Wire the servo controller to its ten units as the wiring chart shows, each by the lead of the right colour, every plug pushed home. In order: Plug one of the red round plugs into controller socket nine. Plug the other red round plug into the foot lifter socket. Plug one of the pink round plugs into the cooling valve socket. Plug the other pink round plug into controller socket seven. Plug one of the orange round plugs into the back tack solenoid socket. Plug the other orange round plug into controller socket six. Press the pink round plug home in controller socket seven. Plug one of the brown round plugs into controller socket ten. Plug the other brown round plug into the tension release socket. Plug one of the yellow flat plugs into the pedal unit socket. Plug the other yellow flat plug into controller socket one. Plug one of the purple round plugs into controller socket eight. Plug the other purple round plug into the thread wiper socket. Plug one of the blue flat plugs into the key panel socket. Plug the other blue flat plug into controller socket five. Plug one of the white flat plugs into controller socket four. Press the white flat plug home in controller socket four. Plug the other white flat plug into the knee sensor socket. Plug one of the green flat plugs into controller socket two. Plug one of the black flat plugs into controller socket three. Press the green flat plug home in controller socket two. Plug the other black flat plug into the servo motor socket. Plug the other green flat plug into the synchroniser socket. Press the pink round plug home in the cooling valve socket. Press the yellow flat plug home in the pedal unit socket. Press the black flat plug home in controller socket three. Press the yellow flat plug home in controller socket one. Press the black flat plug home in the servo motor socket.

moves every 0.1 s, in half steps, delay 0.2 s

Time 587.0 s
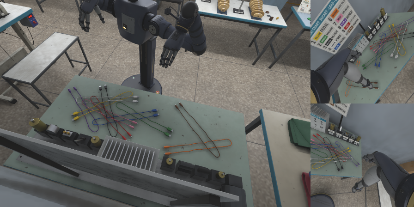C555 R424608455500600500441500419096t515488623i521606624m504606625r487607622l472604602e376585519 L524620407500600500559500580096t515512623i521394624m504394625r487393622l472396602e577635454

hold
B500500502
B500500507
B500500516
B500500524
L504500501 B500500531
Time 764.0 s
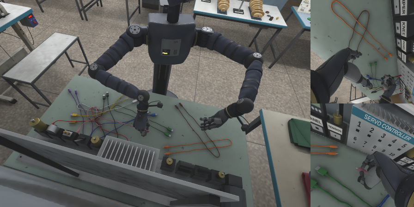C555 R501703339524597490463500407001t517534607i519555609m507545563r490543555l478542550e429651406 L575676342406534500466406500096t515512623i521394624m504394625r487393622l472396602e645627415

R523496483499506501500
R514498489500504500500t502513493i503488493
hold
hold
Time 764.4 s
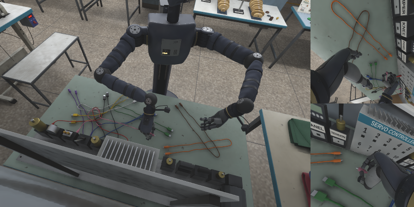C555 R507702335523597489457500410001t518534607i519555609m507546562r490543555l478542550e436652402 L575676342406534500466406500096t515512623i521394624m504394625r487393622l472396602e645627415

hold
R503500500
hold
Rt502514492i503488492m500499501
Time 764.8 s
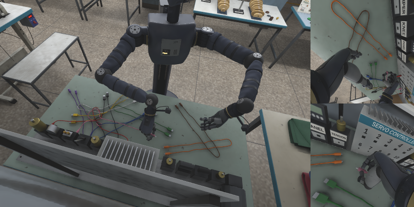C555 R507702334523597489456500410001t518534607i519555609m507546562r490543555l478542550e436652402 L575676342406534500466406500096t515512623i521394624m504394625r487393622l472396602e645627415

R506500497500504500500i503487492
R511500494500510500500t502515492
R520502492500516500500t502516491i503486491
R526502489500520500500t503517490i504485490
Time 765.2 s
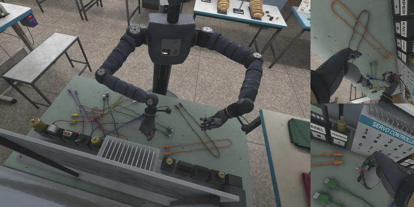C555 R508702334523597488455500411000t518535607i519555608m507545563r490543555l478542550e438652401 L574676342406534500466406500096t515512623i521394624m504394625r487393622l472396602e645627415

R530500487501524501500t503518489i504483489
R531498486499528501500t503520487i504482487
R524498487499532501500
R514500492500532500500
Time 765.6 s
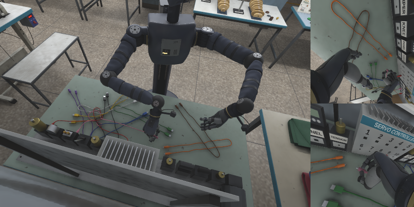C555 R513703331521597485441500419000t518535606i519555608m507545563r490543555l478542550e448653397 L575676342406534500466406500096t515512623i521394624m504394625r487393622l472396602e645627415

R506500494500532500500t503520488
R499502496500532500500e534488486
R496502496500532500500e531478486
R494500497501530501500e530476487
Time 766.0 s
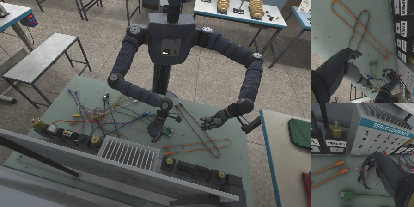C555 R516703329517597480424500435000t517535606i519555608m507545563r490543555l478542550e457653394 L575676342406534500466406500096t515512623i521394624m504394625r487393622l472396602e645627415

R493500499501530501500e530476487
R490500499500532500500e527476487
R489500497500532500500e527480490
R486500497500532500500e524488493
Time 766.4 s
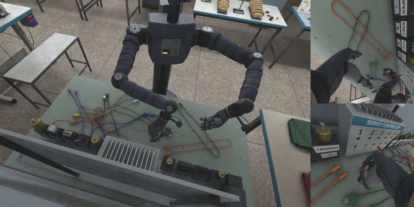C555 R514703329512597477411500454000t518535606i519555608m507545563r490543555l478542550e462648391 L575676342406534500466406500096t515512623i521394624m504394625r487393622l472396602e645627415

R487500499500532500500
R486502500501530501500e524496496
R484502498501530501500e525488494
R483502497500532500500e524490496
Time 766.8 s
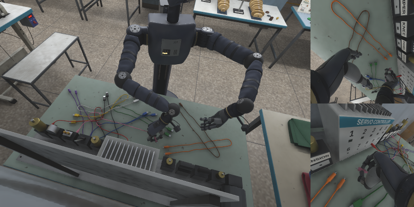C555 R511703328506597475403500476000t518535606i519555608m507545563r490543555l478542550e467646390 L575676342406534500466406500096t515512623i521394624m504394625r487393622l472396602e645627415

R483502497500532500500e523500497
R479502496500532500500
R476502493500530500500
R472504491501530501500
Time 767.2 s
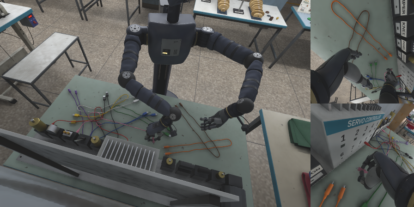C555 R507704327500597475400500499000t518535606i519555608m507545563r490543555l478542550e472646389 L575676342406534500466406500096t515512623i521394624m504394625r487393622l472396602e645627415

R473506493501526501500
R475504494500522500500
R479502496500518500500
R486502497500512500500
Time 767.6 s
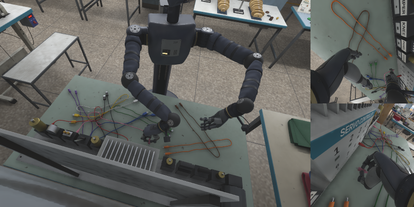C555 R501705326495597476402500520000t518535606i519555608m507545563r490543555l478542550e475646389 L575676342406534500466406500096t515512623i521394624m504394625r487393622l472396602e645627415

R493502499500506500500
hold
hold
hold
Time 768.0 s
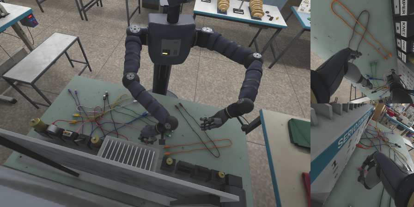C555 R498705325493597476404500528000t518535606i519555608m507545563r490543555l478542550e476647389 L575676342406534500466406500096t515512623i521394624m504394625r487393622l472396602e645627415

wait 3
R499500496501500499500
R497500491
R499500487
R496498484503500500500
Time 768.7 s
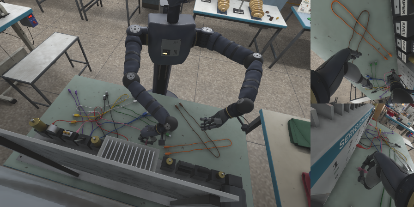C555 R498705324494597477404500527000t518535606i519555608m507545563r490543555l478542550e477646389 L575676342406534500466406500096t515512623i521394624m504394625r487393622l472396602e645627415

R496498482
R497500483501502499500
R496500487
R497500491
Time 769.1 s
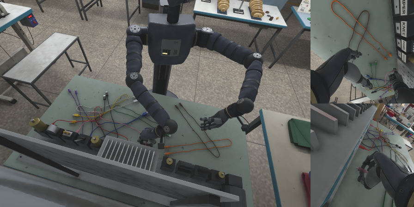C555 R498705321494597478404500528000t518535606i519555608m507545563r490543555l478542550e482646389 L575676342406534500466406500096t515512623i521394624m504394625r487393622l472396602e645627415

hold
hold
R500498500
hold
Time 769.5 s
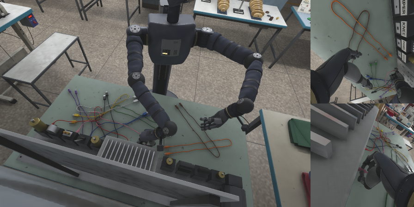C555 R497705319494597478404500528000t518536606i519555609m507545563r490543555l478542550e483646389 L575676342406534500466406500096t515512623i521394624m504394625r487393622l472396602e645627415

hold
hold
hold
hold
R500500500
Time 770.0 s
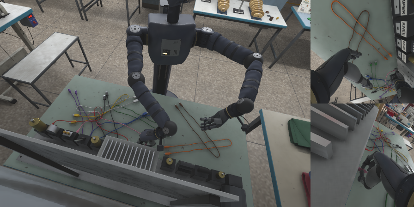C555 R497705319494597478404500528000t518536606i519555609m507545563r490543555l478542550e483646389 L575676342406534500466406500096t515512623i521394624m504394625r487393622l472396602e645627415

R500500497t504518488
R499500496
R499498493499500501500
R499498493
R500498494499500501500
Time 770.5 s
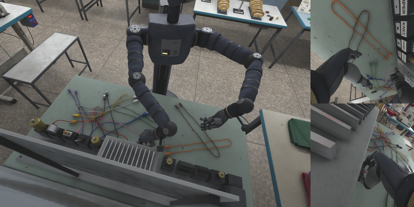C555 R497705318494597478404500528000t519536606i519555609m507545563r490543555l478542550e485646390 L575676342406534500466406500096t515512623i521394624m504394625r487393622l472396602e645627415

R499498496
R499498496497500500500
hold
hold
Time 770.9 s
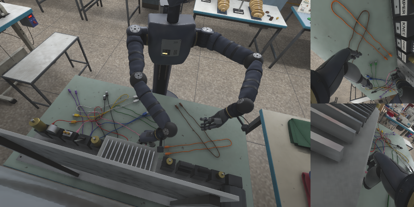C555 R497705317493597477404500528000t519536606i519555609m507545563r490543555l478542550e486645390 L575676342406534500466406500096t515512623i521394624m504394625r487393622l472396602e645627415

hold
R500500500
R499500499
R497500497503500500500
hold
R500500497
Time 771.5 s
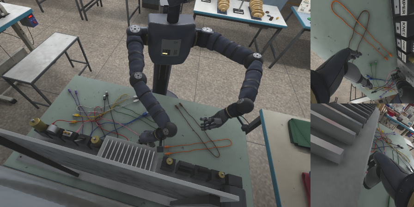C555 R496705317493597477404500528000t519536606i519555609m507545563r490543555l478542550e487645390 L575676342406534500466406500096t515512623i521394624m504394625r487393622l472396602e645627415

hold
R497500497
hold
R497500497
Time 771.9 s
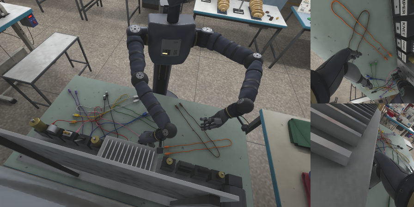C555 R496705316493597478404500528000t519536606i519555609m507545563r490543555l478542550e488645390 L575676342406534500466406500096t515512623i521394624m504394625r487393622l472396602e645627415

R499500496
R499500496
Rt502518489
R500500500
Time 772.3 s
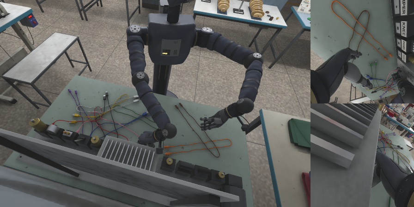C555 R496705316493597478404500528000t519536606i519555609m507545563r490543555l478542550e489645390 L575676342406534500466406500096t515512623i521394624m504394625r487393622l472396602e645627415

R499500501
hold
hold
R500500500
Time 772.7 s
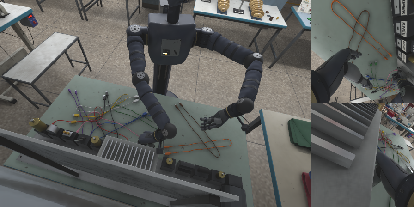C555 R496705316493597477404500528000t519536606i519555609m507545563r490543555l478542550e488645390 L575676342406534500466406500096t515512623i521394624m504394625r487393622l472396602e645627415

hold
R499502499
R496502493
R496500487
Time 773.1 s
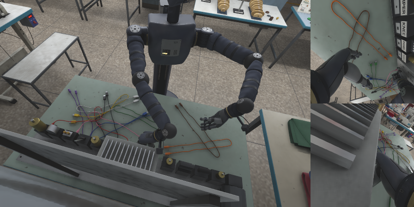C555 R496705316493597478404500528000t519536606i519555609m507545563r490543555l478542550e489645390 L575676342406534500466406500096t515512623i521394624m504394625r487393622l472396602e645627415

R496500487
Rt503518490i504481486
R496502490
R496502490
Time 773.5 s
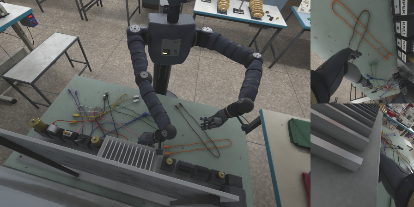C555 R496705315493597478404500528000t518536606i519555609m507545563r490543555l478542550e494645391 L575676342406534500466406500096t515512623i521394624m504394625r487393622l472396602e645627415

hold
R497500494
R496500496
hold
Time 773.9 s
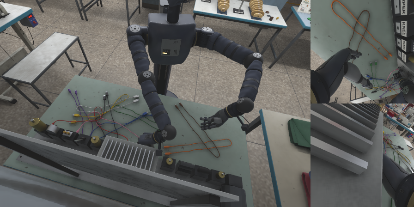C555 R495705314493597478404500529000t517536606i519555609m507545563r490543555l478542550e497645392 L575676342406534500466406500096t515512623i521394624m504394625r487393622l472396602e645627415

hold
hold
R497502497
R499502501
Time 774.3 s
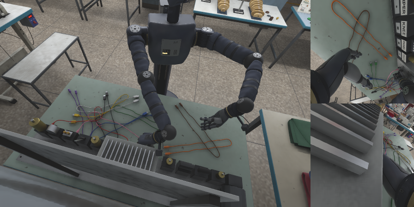C555 R495705314493597478404500528000t517536606i519555609m507545563r490543555l478542550e496645391 L575676342406534500466406500096t515512623i521394624m504394625r487393622l472396602e645627415

R499502504
R500502506501502499500
R501500507
R501500507
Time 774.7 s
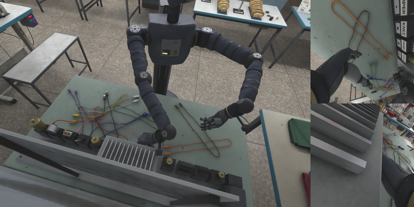C555 R495705314493597477404500528000t518536606i519555609m507545563r490543555l478542550e492645391 L575676341406534500466406500096t515512623i521394624m504394625r487393622l472396602e645627415

hold
hold
R500500503
hold
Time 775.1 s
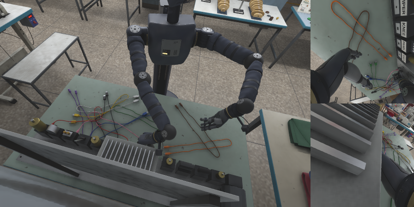C555 R495705314493597478404500529000t519535607i519555609m507545563r490543555l478542550e491645390 L575676341406534500466406500096t515512623i521394624m504394625r487393622l472396602e645627415

hold
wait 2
R499498501
hold
hold
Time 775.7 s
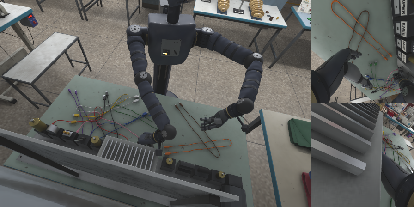C555 R495705314493597478404500529000t519535607i519555609m507545563r490543555l478542550e492645391 L575676341406534500466406500096t515512623i521394624m504394625r487393622l472396602e645627415

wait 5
Rt503516491i504484488
R499500501500500500500t501507497i501493496
R500502503t500499500i500501500
Rt500498500i500502500
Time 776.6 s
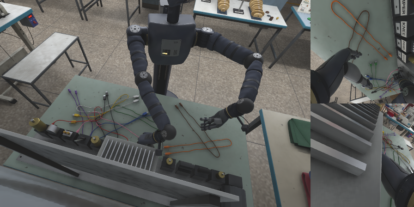C555 R495705314493597478404500529000t518535607i519555609m507545563r490543555l478542550e492645391 L575676342406534500466406500096t515512623i521394624m504394625r487393622l472396602e645627415

Rt500497500i500503500
Rt500496501i500504500
Rt499492500i499510499m500499504r500498504l500499503
Rt499494500i499508499m500498507r500499503
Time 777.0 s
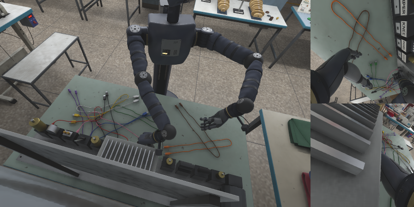C555 R495705315493597478404500529005t519532607i519558609m507545563r490543555l478542550e492645391 L575676342406534500466406500096t515512623i521394624m504394625r487393622l472396602e645627415

Rt499499499m500499507r500498506l501498506
Ri500501500m499500506r500499504l501499503
Rt500502500m499501504l500500502
Rr500500502l500500502
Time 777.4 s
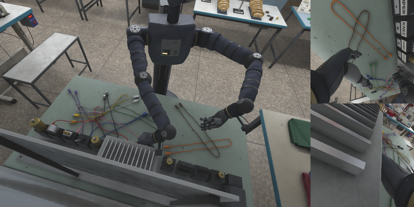C555 R495705315493597478404500529012t518528606i518566608m507543571r490541562l479540556e492645391 L575676342406534500466406500096t515512623i521394624m504394625r487393622l472396602e645627415

Ri500499500m500500502r500500502
R500496500r500500502
R501492501r500500502l500500502
R500486503r500500502
R501482504
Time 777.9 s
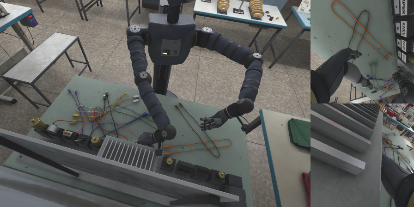C555 R495704314493597478404500529011t518529607i518565608m506543574r490541564l478540558e492645390 L575676342406534500466406500096t515512623i521394624m504394625r487393622l472396602e645627415

R501478504
R500476506
R503472511
R504470518
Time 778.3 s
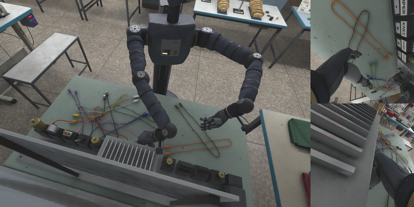C555 R496700315493597478404500529011t518529607i518565608m506543574r490541566l478540559e488643389 L575676342406534500466406500096t515512623i521394624m504394625r487393622l472396602e645627415

R507472527
R507478533
R506488523
hold
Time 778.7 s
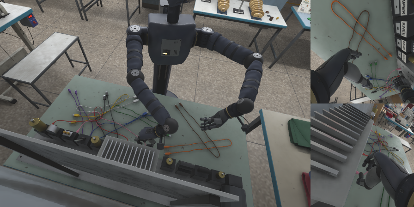C555 R497695320493597478404500529011t518529607i518565608m506543574r490541566l478540559e479640388 L575676342406534500466406500096t515512623i521394624m504394625r487393622l472396602e645627415

R501500501
hold
hold
R499494510 L507498507497502497500
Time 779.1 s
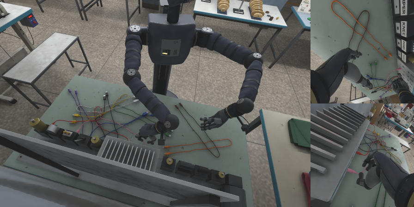C555 R497694322493597478404500529011t518529607i518565608m506543574r490541566l478540559e478640388 L575676342406534500466406500096t515512623i521394624m504394625r487393622l472396602e645627415

R500486523e473484498 L517498514496502493500
R498476538500498497500e453468498 L530496524493504490500
R497472551500496494500e439458501 L539494534492508486500
R488472557503494486500e421452508 L551492546487510482500
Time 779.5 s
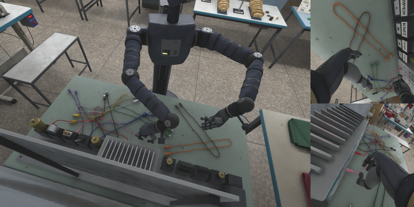C555 R497692325493597478404500529011t518529607i518565608m506543574r490541566l478540559e472637388 L577676344407537501463407502096t515512623i521394624m504394625r487393622l472396602e648626418

R480476556506490477500 L561494553486510477500
R474480548506486472500e408454524 L563492556486512477500
R474488539506486469500e415456528 L565496557486512477500
R476486532506486469500e419472532 L565492554485512476500
